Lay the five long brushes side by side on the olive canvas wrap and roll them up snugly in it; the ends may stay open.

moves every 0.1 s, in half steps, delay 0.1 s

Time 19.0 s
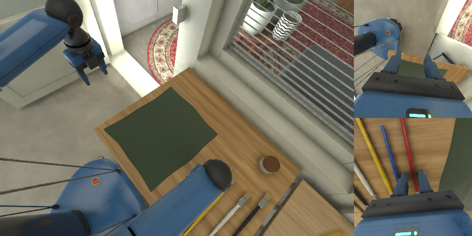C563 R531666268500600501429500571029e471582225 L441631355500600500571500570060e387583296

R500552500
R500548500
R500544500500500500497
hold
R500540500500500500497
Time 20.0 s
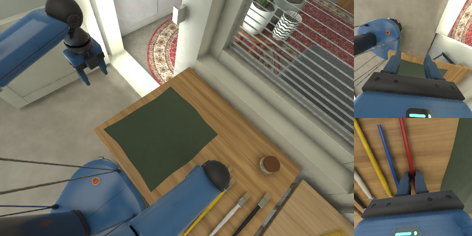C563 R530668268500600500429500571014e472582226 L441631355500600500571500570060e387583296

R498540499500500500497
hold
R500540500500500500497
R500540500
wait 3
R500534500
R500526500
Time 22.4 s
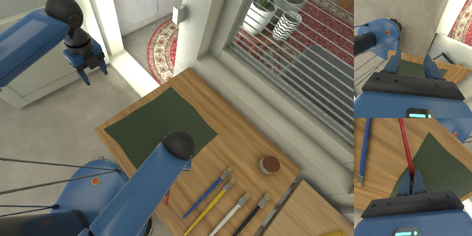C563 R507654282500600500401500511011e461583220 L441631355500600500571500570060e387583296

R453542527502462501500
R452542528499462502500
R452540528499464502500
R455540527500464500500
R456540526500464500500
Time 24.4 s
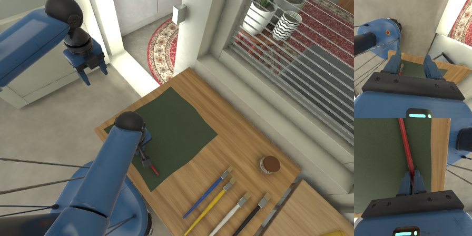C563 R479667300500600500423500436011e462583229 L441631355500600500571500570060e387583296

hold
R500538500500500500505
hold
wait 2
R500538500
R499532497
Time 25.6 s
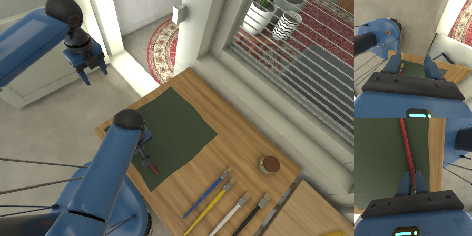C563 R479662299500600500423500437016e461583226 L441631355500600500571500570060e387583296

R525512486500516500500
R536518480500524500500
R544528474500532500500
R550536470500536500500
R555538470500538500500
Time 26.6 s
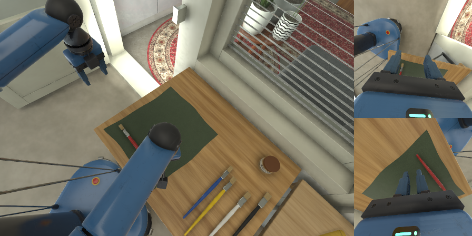C563 R502655286499600501401499487020e461583220 L441631355500600500571500570060e387583296

R556538468499538497500
R556538468500538500500
R556538468500538500500
R556540466498538499500
R554542466498538499500
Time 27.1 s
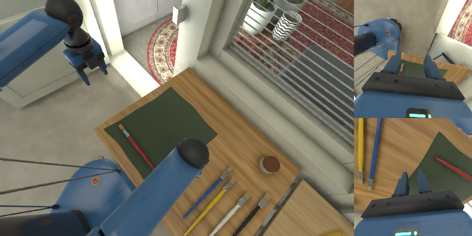C563 R517655277499600501403499524025e464583221 L441631355500600500571500570060e387583296

R554540467501538498500
R556540468501538498500
R555540470498538499500
R554542472498538499500
R549546474500534500500
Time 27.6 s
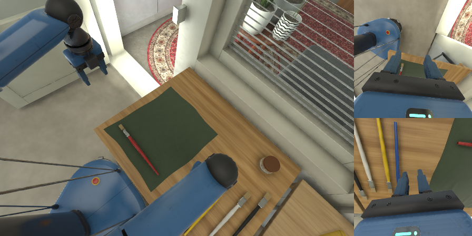C563 R532655268500600501418499558025e469583224 L441631355500600500571500570060e387583296

R539552479500526500500
R528560483498520499500
R520564488499512497500
R509566495500506500500
R503568499
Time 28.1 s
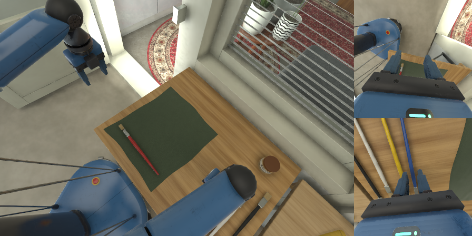C563 R542660263500600500434500575025e476581226 L441631355500600500571500570060e387583296

R500568500
R498564499
R500558500
R500554500
R498548499
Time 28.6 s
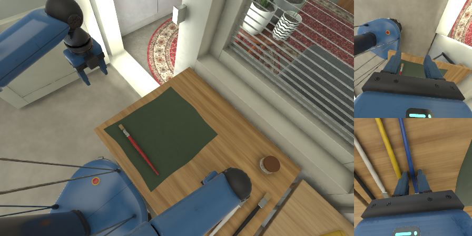C563 R542667263500600500435500576025e479581228 L441631355500600500571500570060e387583296

hold
hold
R500540500500500500497
hold
hold
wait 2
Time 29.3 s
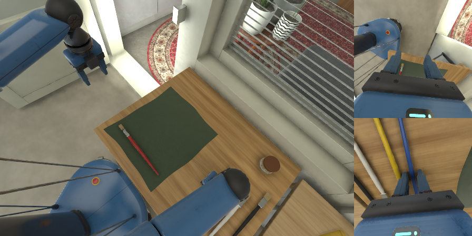C563 R542668263500600500435500576022e479580228 L441631355500600500571500570060e387583296

R500540500500500500497
hold
R500540500500500500497
hold
R500538500500500500497
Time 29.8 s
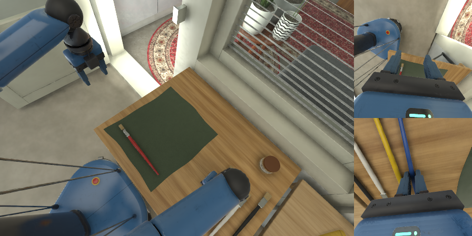C563 R542668263500600500435500576016e479580228 L441631355500600500571500570060e387583296

hold
R498540499500500500497
hold
R498540499500500500497
hold
R500540500
hold
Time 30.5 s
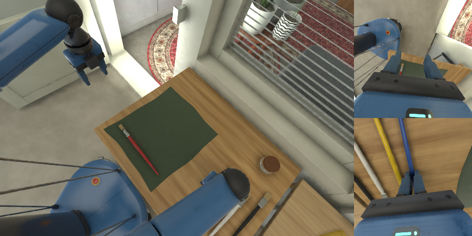C563 R542668263500600500435500576011e479581228 L441631355500600500571500570060e387583296

hold
R500534500
R500526500
R500516500
R497508501500498500500
R491502505500492500500
R481502510500486500500
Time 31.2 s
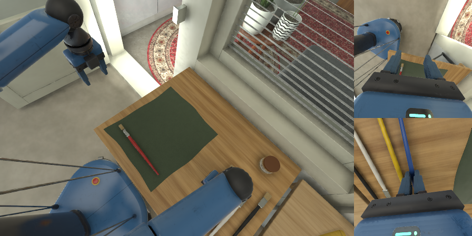C563 R542663263500600501434500575011e477581227 L441631355500600500571500570060e387583296

R469506518500480500500
R460514525500472500500
R455524532500466500500
R449534536500464500500
R449538536500462500500
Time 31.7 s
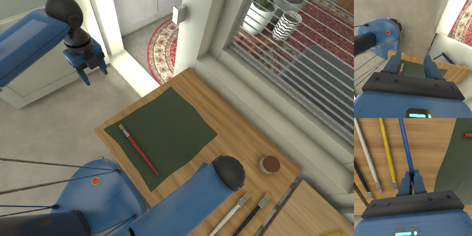C563 R533655269500600500419500559011e470583224 L441631355500600500571500570060e387583296

R447538535500460500500
R449538538502460501500
R449538538502462501500
R447540535499462502500
R448542533499462502500
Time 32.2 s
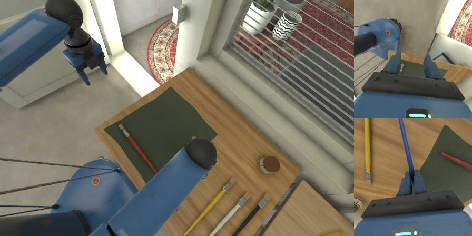C563 R519655279500600501403500525011e465583223 L441631355500600500571500570060e387583296

R448540533502462501500
R447538535502462501500
R447540535500462500500
R448540533500462500500
R448540533502460501500
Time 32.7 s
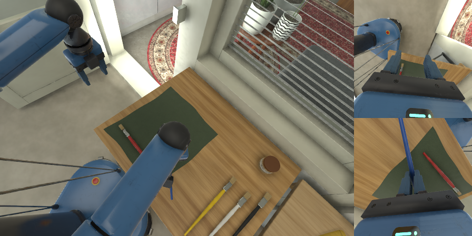C563 R505655288500600500401500489011e463583223 L441631355500600500571500570060e387583296

R449540536501460503500
R447540537499462502500
R447542535500462500500
R452548530500466500500
R459554527502470501500
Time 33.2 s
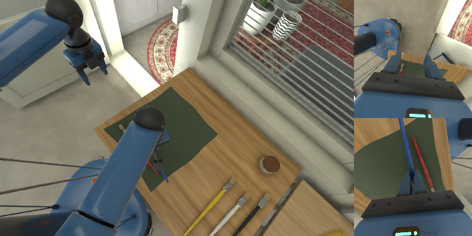C563 R490655298500600500412500453011e463583226 L441631355500600500571500570060e387583296

R470562522502476501500
R479568515499484502500
R488570508499492502500
R496570505500496500500
R497568501
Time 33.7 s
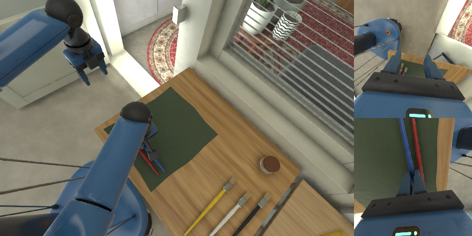C563 R483662303499600500422499437011e463582231 L441631355500600500571500570060e387583296

R498564499
R500556500
R500554496
R496554494
R495554491
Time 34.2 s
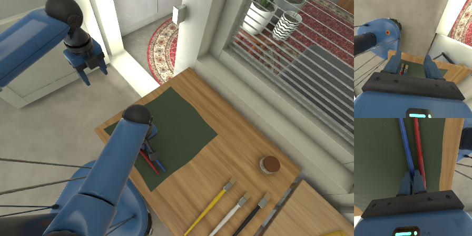C563 R484666304500600500423500436011e464582234 L441631355500600500571500570060e387583296

hold
hold
hold
R500538500500500500505
R500534500
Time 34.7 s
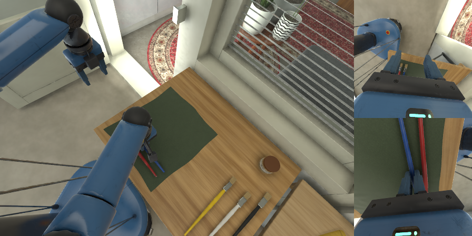C563 R483668303500600500423500436011e464582234 L441631355500600500571500570060e387583296

R500530500
R500526500
R499518502
R500510500
R503506497500502500500
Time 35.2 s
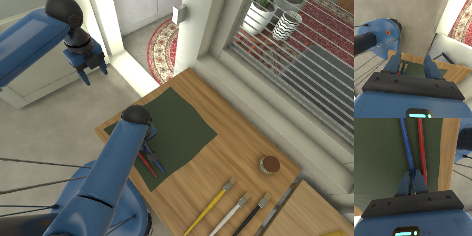C563 R483665303500600500423500436016e463582232 L441631355500600500571500570060e387583296

R508508490500506500500
R517512483500512500500
R526516478500518500504
R535526471500524500500
R541534467500530500500
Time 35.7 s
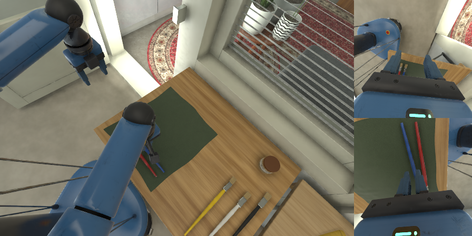C563 R486656300500600500418500443016e462583227 L441631355500600500571500570060e387583296

R547538463500534500500
R550538460500534500506
R548538459500534500500
R547540458500536500500
R549542457498536499500
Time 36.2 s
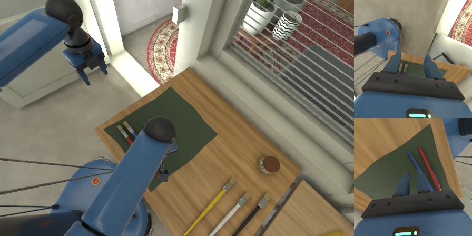C563 R499655290499600501404499471022e462583222 L441631355500600500571500570060e387583296

R551540458499536497503
R549538457499536497500
R547538456500534500500
R547538458500534500500
R547538458498536499500
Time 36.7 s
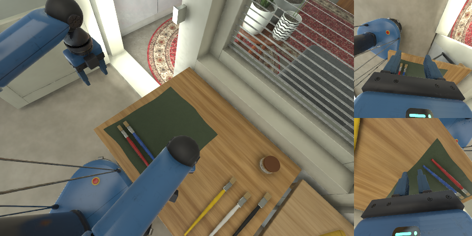C563 R512655278499600501400499505025e461583219 L441631355500600500571500570060e387583296

R547538456498536499500
R547540456500536500500
R548540459500536500500
R552540460498534499500
R553540458498534499500
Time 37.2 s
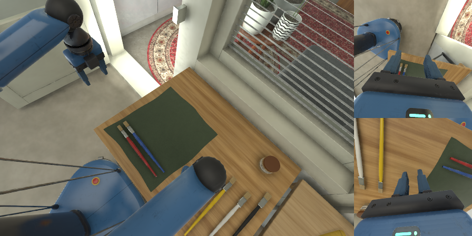C563 R525655266499600501408499539025e463583220 L441631355500600500571500570060e387583296

R549540457499536497500
R546540460499534497500
R542544463500530500500
R536550469500526500500
R528556477500520500500
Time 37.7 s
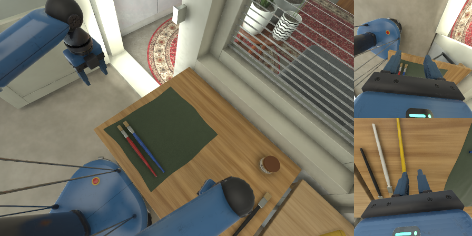C563 R538656255500600501425499566025e469583221 L441631355500600500571500570060e387583296

R519562484498514499500
R513564490498508499500
R504566495
R501568498
R500566500501500498500
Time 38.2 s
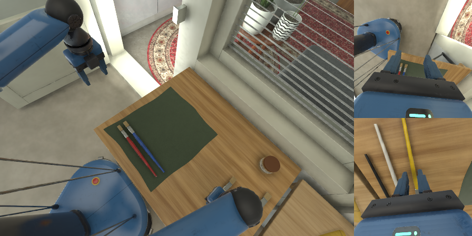C563 R543662251500600500433500574025e474582223 L441631355500600500571500570060e387583296

R500562500
R500556500
R501552503
hold
hold
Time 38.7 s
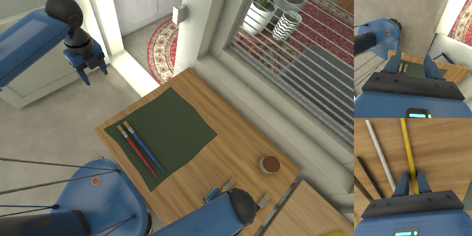C563 R543668251500600501433500574025e476582224 L441631355500600500571500570060e387583296

hold
R498540499500500500497
hold
hold
hold
R500538500500500500497
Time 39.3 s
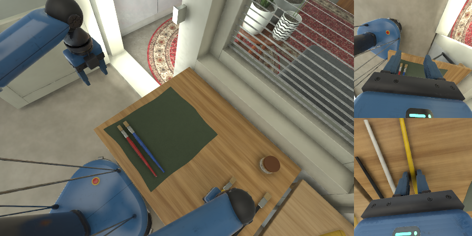C563 R543668251500600501433500574022e476582224 L441631355500600500571500570060e387583296

hold
R500540500500500500497
hold
R500540500500500500497
hold
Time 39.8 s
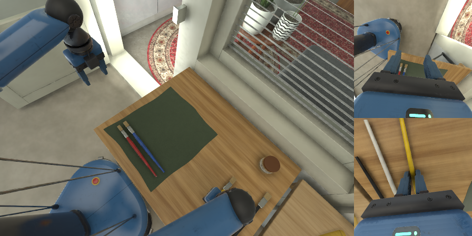C563 R543668251500600501433500574013e476582224 L441631355500600500571500570060e387583296

R500538500500500500497
hold
R500540500500500500497
hold
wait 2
R500532500
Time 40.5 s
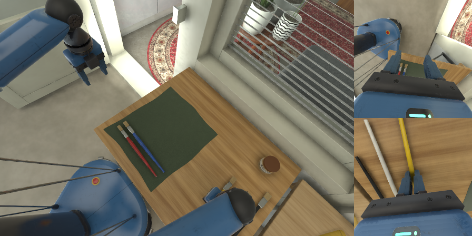C563 R543668251500600500433500574011e476582224 L441631355500600500571500570060e387583296

R500526500
R497518501
R495510502500498500500
R491506507500494500500
R486506514500488500500
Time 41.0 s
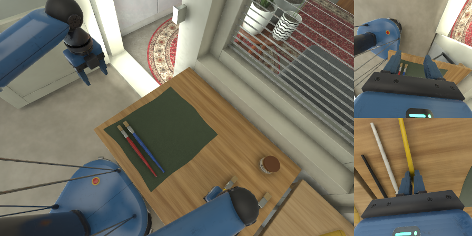C563 R542662252501600501432500573011e474582223 L441631355500600500571500570060e387583296

R476510523500482500500
R469516531500476500500
R462524537499470502500
R458532541499468502500
R457536543502466501500
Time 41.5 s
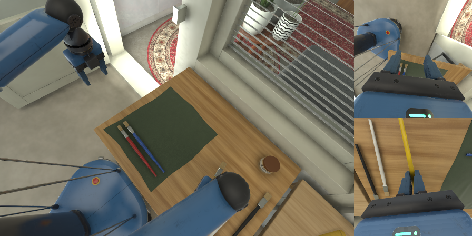C563 R534656260500600500418500557011e468583222 L441631355500600500571500570060e387583296

R456536545502464501500
R456536545500464500500
R454538546500466500500
R452540546502466501500
R454540546502464501500
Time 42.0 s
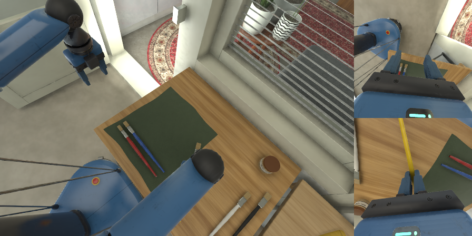C563 R522655272500600500404500527011e464583221 L441631355500600500571500570060e387583296

R454540546500464500500
R454542546500464500500
R454542546501466503500
R454542546501466503500
R455540544500464500500
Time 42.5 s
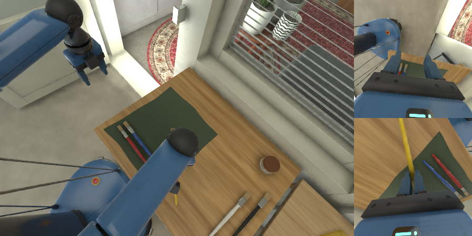C563 R510655285500600500400500493011e464583223 L441631355500600500571500570060e387583296

R455538544500464500500
R455538544502464501500
R453540544502464501500
R453540542500466500500
R456542541500466500500
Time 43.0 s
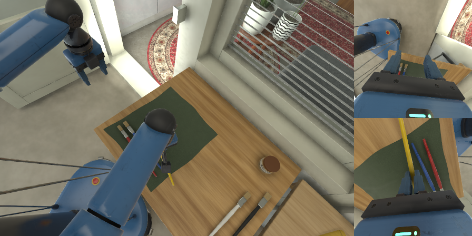C563 R497656297500600500409500459011e464583227 L441631355500600500571500570060e387583296

R462548537499470502500
R468552532501474503500
R475558525502480501500
R484564519500486500500
R489566511500492500500
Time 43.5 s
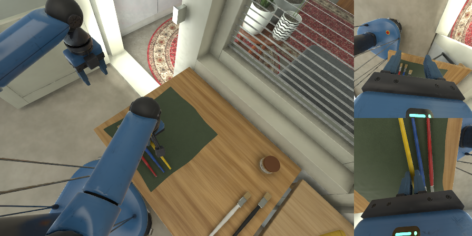C563 R488659306500600500421500438011e465582233 L441631355500600500571500570060e387583296

R496564505
R499564502
R500562500
R499556497
R498550499
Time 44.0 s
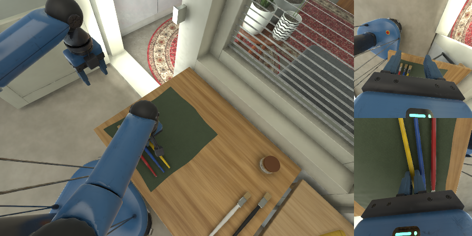C563 R487666307500600500423500436011e465581237 L441631355500600500571500570060e387583296

R500546500
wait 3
R500538500500500500504
hold
R500534500
R501528498
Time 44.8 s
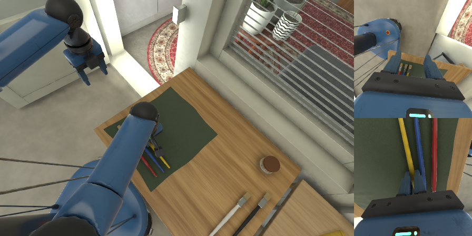C563 R487667307500600500423500436011e466581238 L441631355500600500571500570060e387583296

R501518498
R500510500
R503508497500502500500
R506508490500506500500
R515510482500510500500
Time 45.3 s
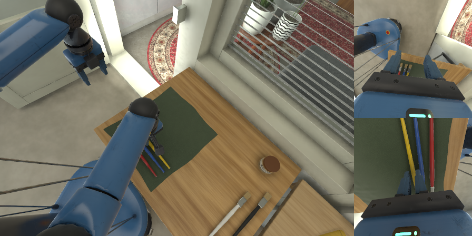C563 R488661307500600500422500437015e465581235 L441631355500600500571500570060e387583296

R524514477500516500500
R534524468500522500505
R541534460500526500504
R546540454499530502500
R551540453500534500505
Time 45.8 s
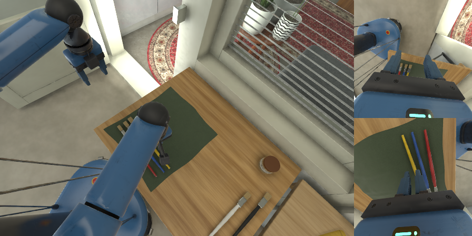C563 R495655299500600501413500451017e464583228 L441631355500600500571500570060e387583296

R549542451498534499500
R548542450498534499504
R549540451500534500500
R552540450501534498500
R551538451499534497500
